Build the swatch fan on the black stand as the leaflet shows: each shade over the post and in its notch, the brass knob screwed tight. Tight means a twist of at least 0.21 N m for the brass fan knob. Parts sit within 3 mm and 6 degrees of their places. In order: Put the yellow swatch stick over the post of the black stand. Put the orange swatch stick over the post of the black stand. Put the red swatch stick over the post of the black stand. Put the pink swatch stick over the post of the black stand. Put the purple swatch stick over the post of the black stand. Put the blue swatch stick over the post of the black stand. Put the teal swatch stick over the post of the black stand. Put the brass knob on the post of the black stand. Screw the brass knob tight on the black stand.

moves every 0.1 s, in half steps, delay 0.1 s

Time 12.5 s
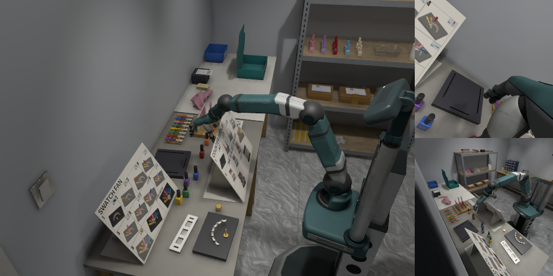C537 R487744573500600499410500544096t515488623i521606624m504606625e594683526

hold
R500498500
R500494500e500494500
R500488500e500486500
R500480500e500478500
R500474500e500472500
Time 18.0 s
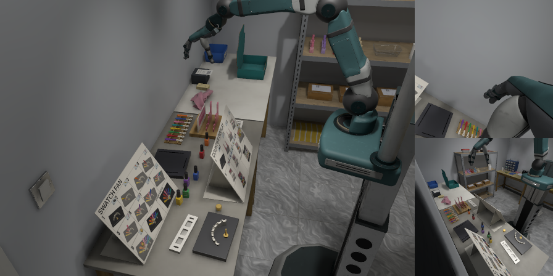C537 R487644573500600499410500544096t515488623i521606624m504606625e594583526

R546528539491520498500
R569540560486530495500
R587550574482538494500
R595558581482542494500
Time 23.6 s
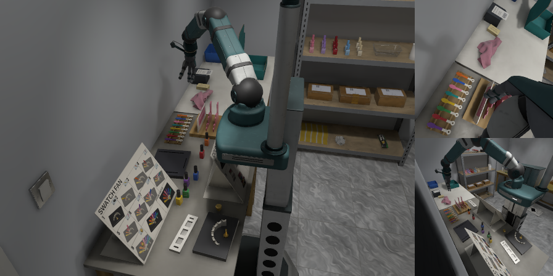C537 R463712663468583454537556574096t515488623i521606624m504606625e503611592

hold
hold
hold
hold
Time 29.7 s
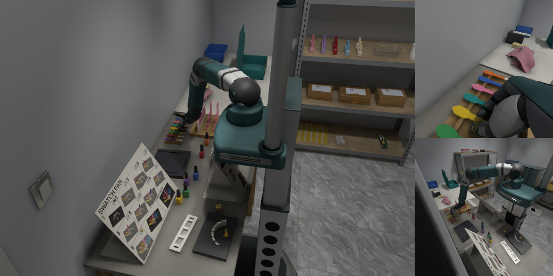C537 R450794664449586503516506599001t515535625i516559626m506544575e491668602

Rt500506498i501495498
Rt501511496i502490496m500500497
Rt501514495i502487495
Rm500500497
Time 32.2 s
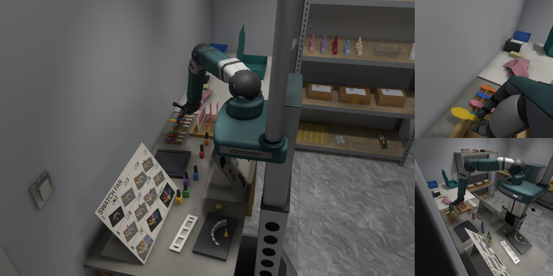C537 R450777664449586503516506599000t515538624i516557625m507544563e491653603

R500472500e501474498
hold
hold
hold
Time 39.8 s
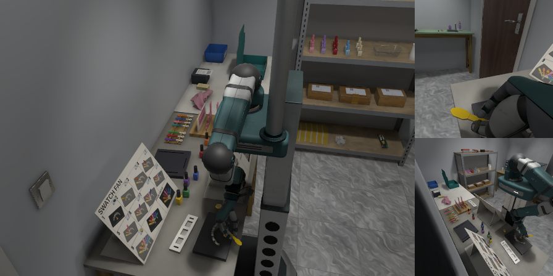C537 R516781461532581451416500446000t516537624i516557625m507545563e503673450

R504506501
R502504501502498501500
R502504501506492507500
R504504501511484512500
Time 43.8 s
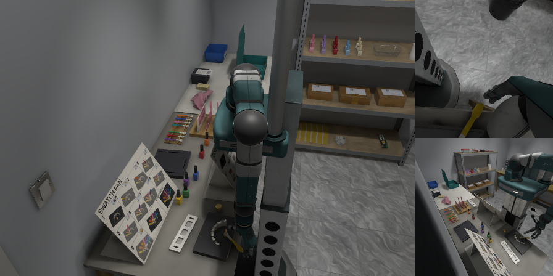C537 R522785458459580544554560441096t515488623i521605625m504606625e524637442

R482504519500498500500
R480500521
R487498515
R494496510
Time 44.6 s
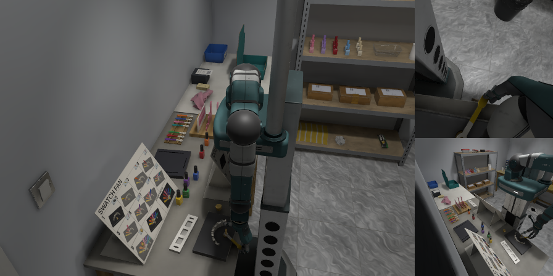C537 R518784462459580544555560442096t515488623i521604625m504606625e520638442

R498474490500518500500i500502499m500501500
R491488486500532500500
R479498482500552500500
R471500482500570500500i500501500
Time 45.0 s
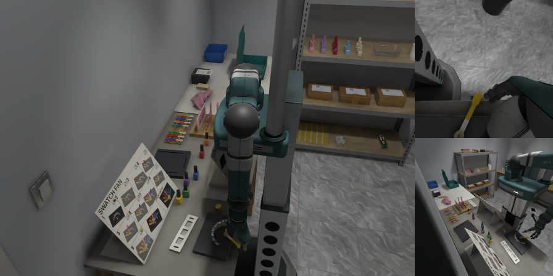C537 R517779460467580550543560433096t515488623i521605624m504606626e518632443

R464500486500576500500
R460498489500578500500
R460498497500578500500
R462498503500578500500
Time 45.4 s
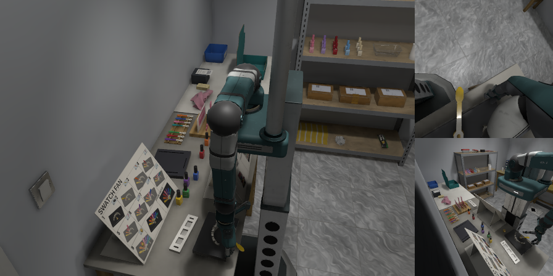C537 R511779457500580560500560420096t515488623i521606624m504606626e507632445

R464500506500574500500
R468500512498566500500
R474500512498554500500
R482500510500540500500
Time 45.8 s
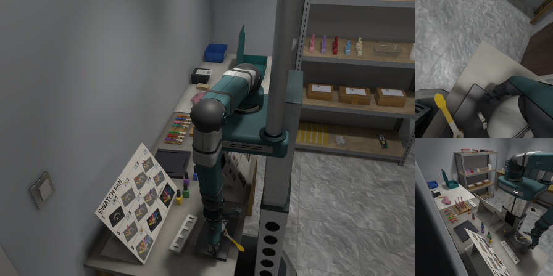C537 R504779459530580552460560431096t515488623i521606624m504606626e496632449

R491500506500522500500
R499500502500508500500
hold
hold
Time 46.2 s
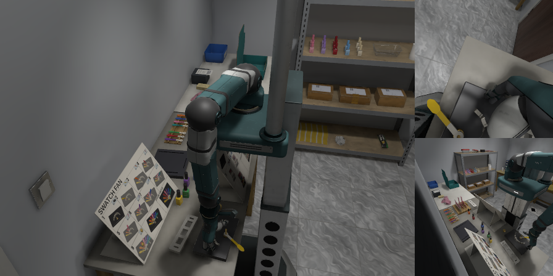C537 R503779459538580547450560438096t515488623i521606624m504606626e492632451

R508496500500484500500
R518492498500466500500
R530492495500450500500
R538498495500438500500
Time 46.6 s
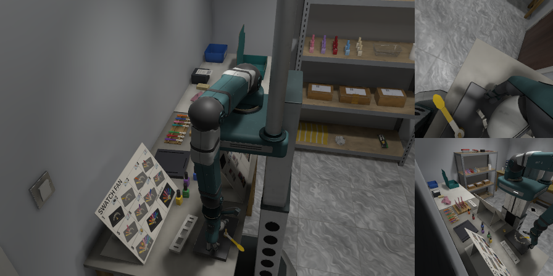C537 R505778459529580552461560430096t515488623i521606624m504606626e495631450

R542502496500432500500
R542502496500430500500
R542502496500430500500
R541504499500432500500
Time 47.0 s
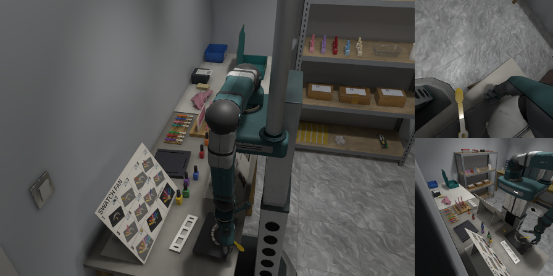C537 R513778458500580560500560420096t515488623i521606624m504606626e506631445

R539506499500432500500
R537508502500432500500
R531512503500436500500
R528516504500442500500
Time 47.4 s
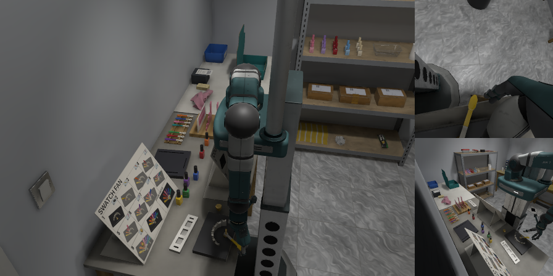C537 R520780458470580552540560430096t515488623i521606624m504606626e519632443

R518526506500456500500
R508534508500470500500
R494526512500484500500
R485512516
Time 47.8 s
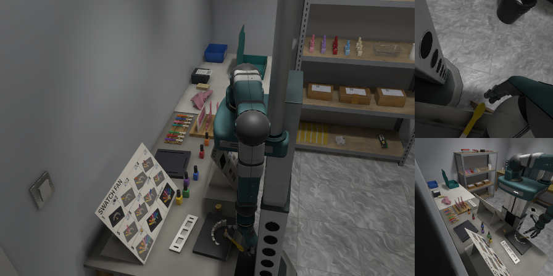C537 R523786459456580541558560445096t515488623i521606624m504606626e526638441

R482504519
R482500519
R488498511
R493494506
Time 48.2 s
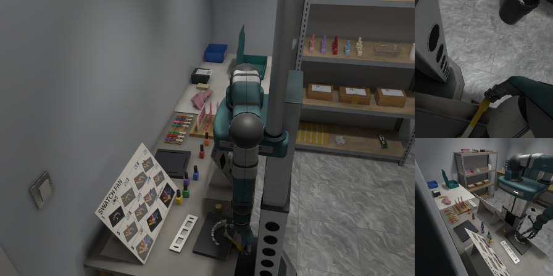C537 R519786462456580540559560446096t515488623i522609623m504610625e522640442

R497488505i499496502m501496501
R499480504i499495502m501494501
R500472500502504500500
R499468494502510500500i499500500m500499500
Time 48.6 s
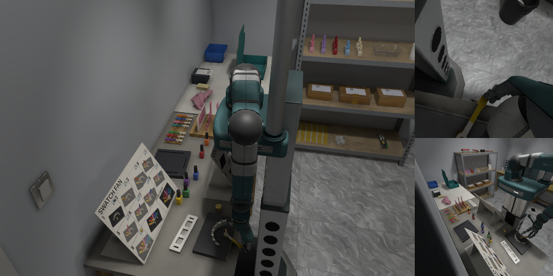C537 R519783462456580541559560446096t515488623i521605624m504606626e521637442

R495478487500524500500i500501500m500501500
R488490482500540500500
R477498481500560500500
R467500481500576500500
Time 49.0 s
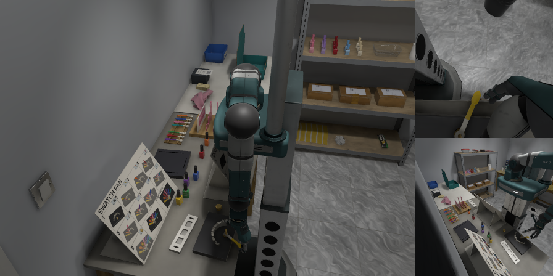C537 R517779460466580550545560434096t515488623i521605624m504606626e519632443

R461500484500582500500
R460498489500582500500
R460498497500582500500
R460500503498580500500
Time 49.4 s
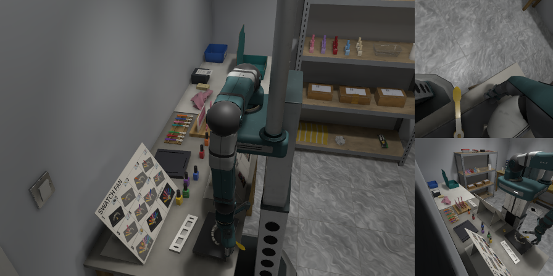C537 R511779457501580561499561420096t515488623i521605624m504606626e507632445

R461500509498574500500
R468500512500566500500
R476498512500552500500
R484500510500536500500
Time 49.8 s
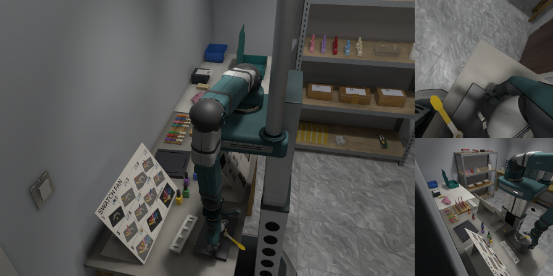C537 R504779459531580551458560432096t515488623i521605624m504606626e496632449

R493500506500520500500
hold
hold
R510492498500482500500
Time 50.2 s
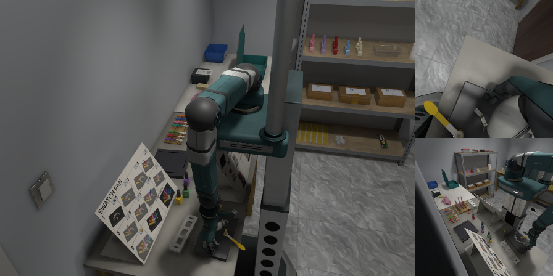C537 R503779460538580547450560438096t515488623i521605624m504606626e492632451

R519484495500466500500
R531488493500448500500
R541498492500434500500
R543506492500428500500
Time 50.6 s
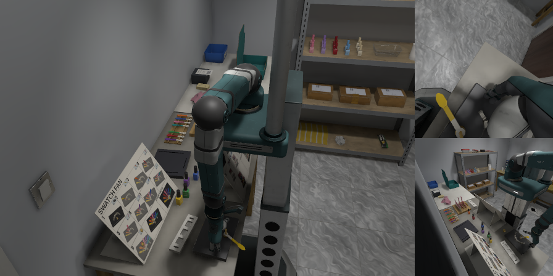C537 R507777459522580556470560426096t515488623i521605624m504606626e497630449

R544510494500428500500
R542512496500428500500
R543512498500428500500
R541514501500428500500
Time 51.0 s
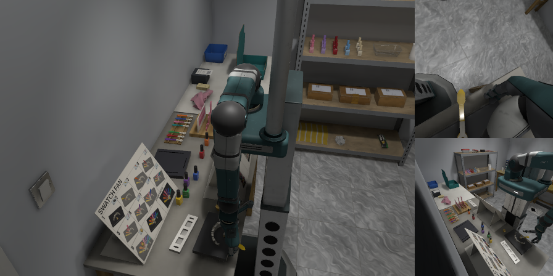C537 R515779458490580559513560421096t515488623i521605624m504606626e510632444

R538518504500428500500
R532522507500432500500
R527528508500440500500
R518536508500454500500
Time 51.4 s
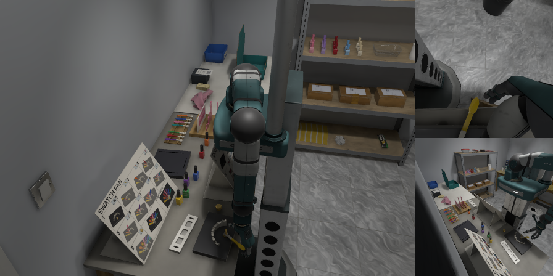C537 R522784458462580547551560438096t515488623i521605624m504606626e523636442

R509540510500468500500
R495528514500482500500
R485512516
R479502517
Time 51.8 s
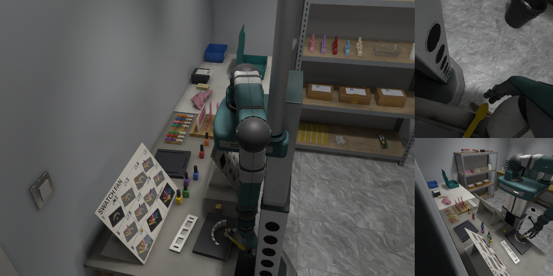C537 R522790460453580538563560451096t515488623i521605624m504606626e527643441

R480498519
R484500518t500497499
R487498513t500494498
R490492509t501492498
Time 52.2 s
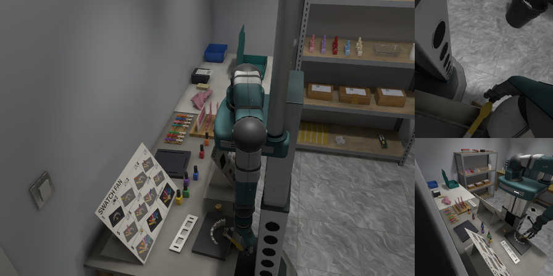C537 R520790462453580538563561451096t515493625i521605624m504606626e524643441

R494484508t500490497
R497474505t500489497
R501466498t500498500
R503462495500504500500t500502501
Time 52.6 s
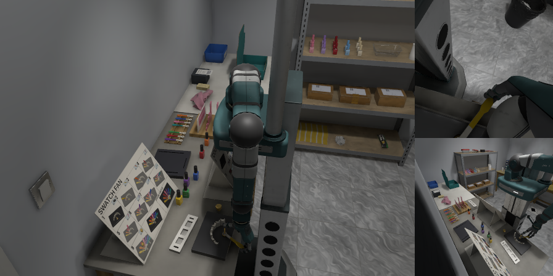C537 R519785463453580538562560450096t515484622i521606624m504606626e522640442

R501464494500510500500
R496478491500522500500t500502501
R491492486500536500500
R481498482500552500500
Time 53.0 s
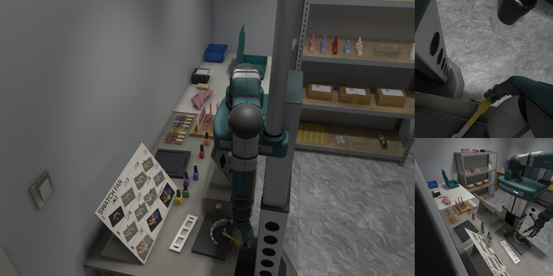C537 R519779461458580543556560443096t515487623i521606624m504606626e522633442

R475500479500564500500
R469500481500570500500
R466500487500572500500
R465500492500570500500
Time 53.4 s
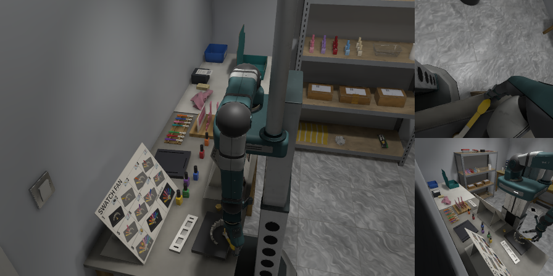C537 R514779458482580558523560424096t515488623i521606624m504606626e513632444

R464500496500570500500
R463500500498570500500
R464498506498570500500
R467498510500564500500
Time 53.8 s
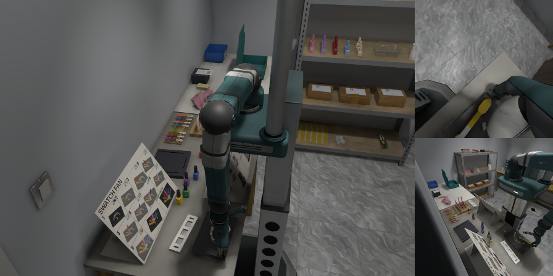C537 R508779457514580558481560422096t515488623i521606624m504606626e502632447

R474500510500556500500
R480500511500546500500
R488500509500532500500
R493500506500516500500
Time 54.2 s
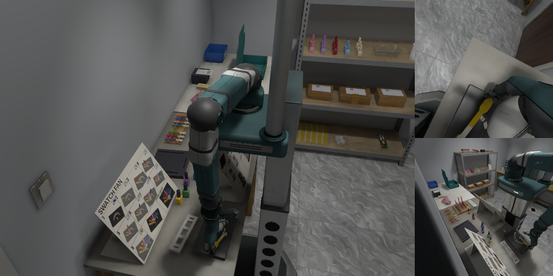C537 R503779459535580549453560435096t515488623i521606624m504606626e494632450

hold
hold
hold
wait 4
R495502505500514500500
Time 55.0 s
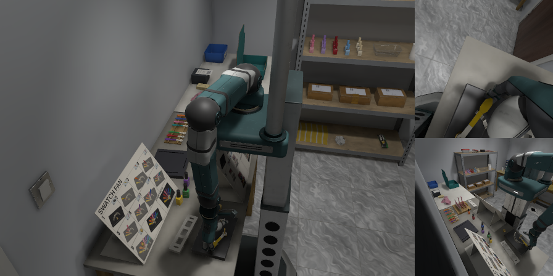C537 R503779459537580547450560437096t515488623i521606624m504606626e492632451

R492506508500524500500
R493508506500518500500
R496508501
R498508499
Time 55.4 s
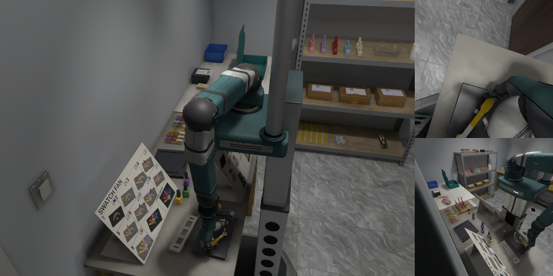C537 R502780460543580543444560443096t515488623i521606624m504606626e490633451

R497506497
R495504495
R490500492
R487498487
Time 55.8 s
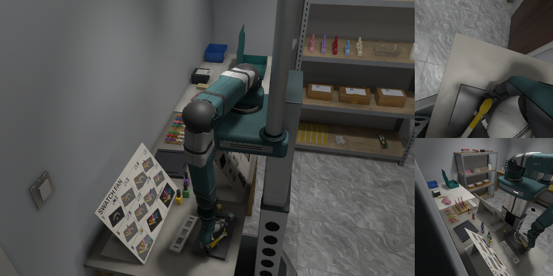C537 R501782459543580543443560444096t515488623i521606624m504605626e490634452

R484496483m500501500
R484488483
R487476487
R495460497
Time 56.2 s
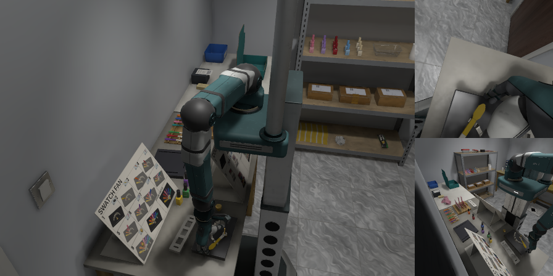C537 R498780456543580543443560444096t515488623i521606624m504606626e489633452

R506450507
R508464508
hold
hold
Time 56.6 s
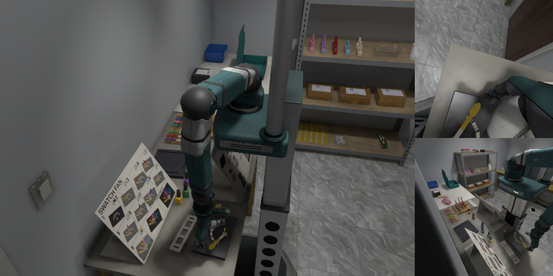C537 R498772456543580542443560443096t515488623i521606624m504606626e490624454

hold
hold
hold
hold
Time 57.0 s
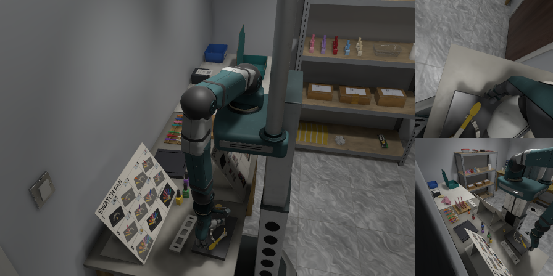C537 R498772457543580542443560444096t515488623i521606624m504606626e490624454

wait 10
Rm500499500
Ri498500500m500482499
Ri496500500m500455486
Ri495500500m501444461
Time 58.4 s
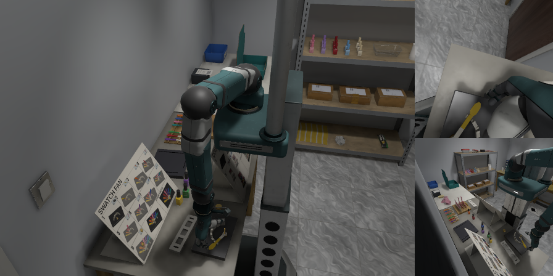C537 R498772457543580543443560444096t515488623i520606624m504594625e490624454

Rm502460454
Ri498500500m502483465
hold
hold
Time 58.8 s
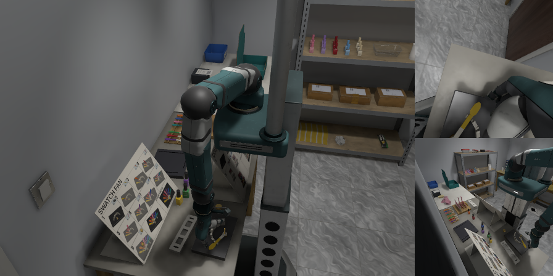C537 R498772457543580542443560444071t515488623i516605624m506544577e490624454

hold
R492480518498506500500t500516501i500489501
R483464541497514503500
R472470574493524504500t500514501i500487501
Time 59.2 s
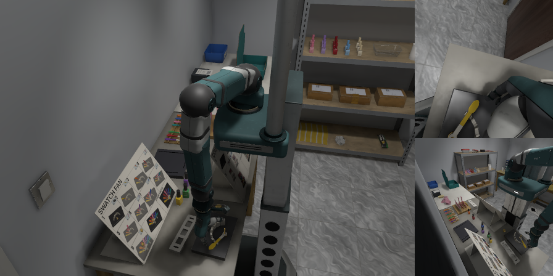C537 R497769459544580540441559445059t515496624i516598625m506543575e489623455

R464486601493532506500t500512500i500487500
R461496606493534506500t500514500i500487500
R464500601494532508500t500513500i500488500
R467502596494530508500t500511500i500488500
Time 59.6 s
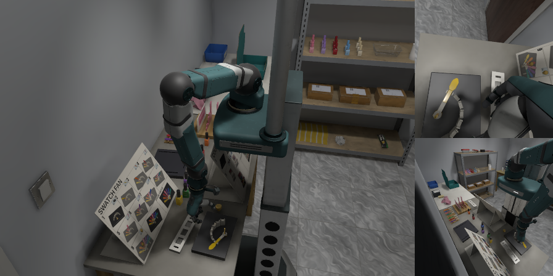C537 R490766478548584525428554457034t515513625i516582625m506543575e474620466

R470500593496528507500t500509500i500488500
R471500587497526507500t500508500i500488500
R474498584498526509500t500508500i500495500
R476496582498526509500t500503500i500496500
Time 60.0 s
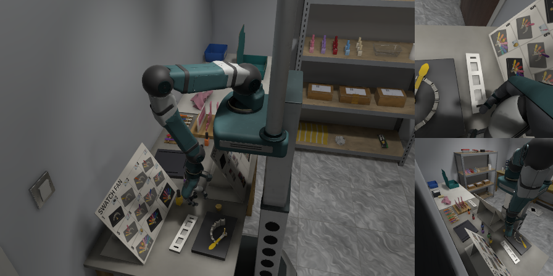C537 R484766496547587513417548472016t515524625i516568626m507543575e458623485

R478496581500526508500
R478494583500526508500t500506498i500491498m500500498
R478494583502526510500t500501500i500499500m500500499
R479494585502524510500t500507499i500495499m500500499
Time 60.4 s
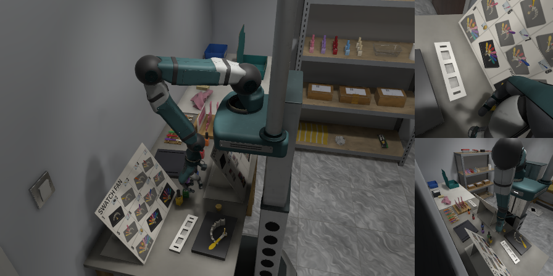C537 R479765513543590504410543489008t515529624i516562625m507543574e448624508

R481494585504526509500t500499501i500503501m500500501
R479494587504528509500
R478494591506528509500
R478494598506528509500
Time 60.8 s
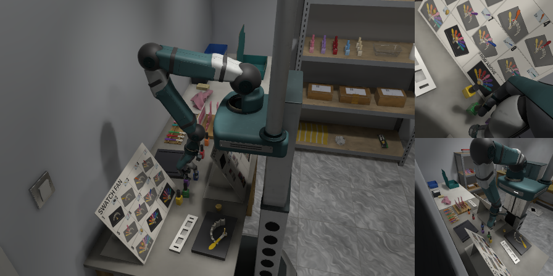C537 R474764530537593498407537509009t515529625i516564625m507543574e447624533

R479494602506532509500
R480494607506534509500
R480494616506536509500
R480492626506538509500
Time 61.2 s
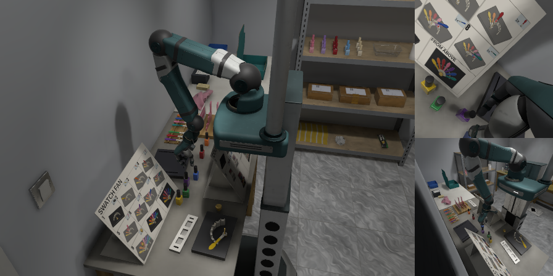C537 R469763551529595493410530532010t515529625i516565626m507543574e454621558

R481490632506538509500
R484490633507538511500
R488492634507540511500
R488492634505540511500
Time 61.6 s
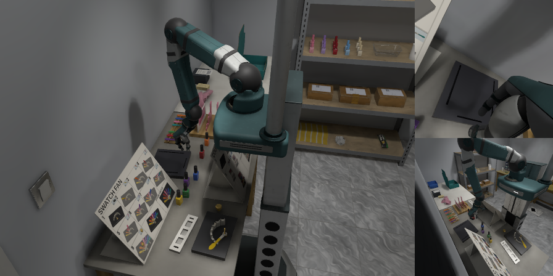C537 R465761578520597490422522558010t515529625i516565626m507543574e467617577

R490492632505538513500
R490492634505538513500
R492492633503538514500
R496492632504538516500
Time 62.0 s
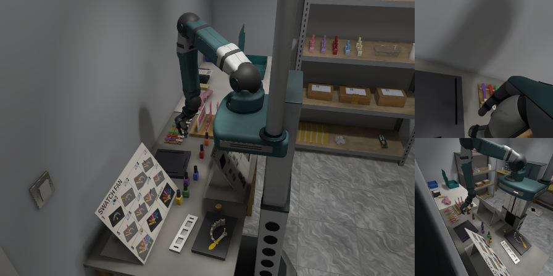C537 R461760606508599488440514579010t515529625i516565626m507543574e478615588

R498492632504538516500
R498492632504536516500
R496492632504536518500
R497492630505536519500
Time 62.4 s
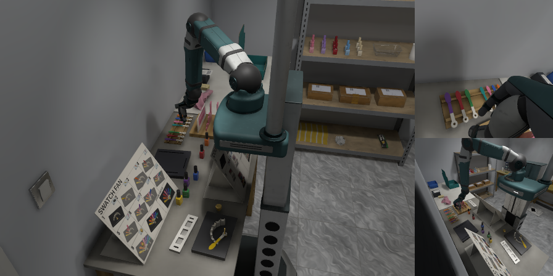C537 R460758635493599490463507593010t515529625i516565626m507543574e487618596

R497492630503536520500
R499492630503534520500
R499492630503534522500
R499492628503534522500
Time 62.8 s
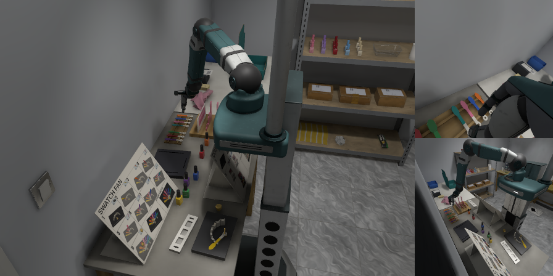C537 R458756663477597495488502599010t515529625i516565626m507543574e493625601

R501494627503532522500
R501494617505528521500
R501494600505524519500
R502496578502520516500
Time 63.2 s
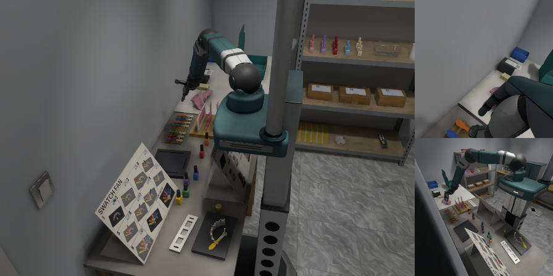C537 R458755689462592503510501599010t515529625i516565626m507543574e498638606

R501498555503514512500
R501500529501508506500
hold
hold
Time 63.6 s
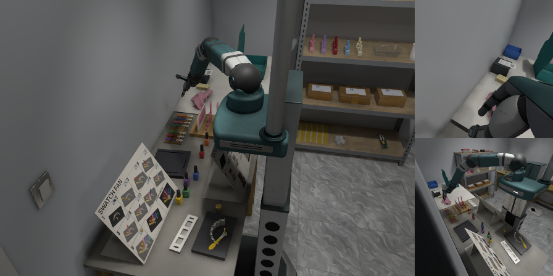C537 R458754699456589507519501598010t515529625i516565626m507543574e500647607

R500502500502500500500
hold
hold
hold
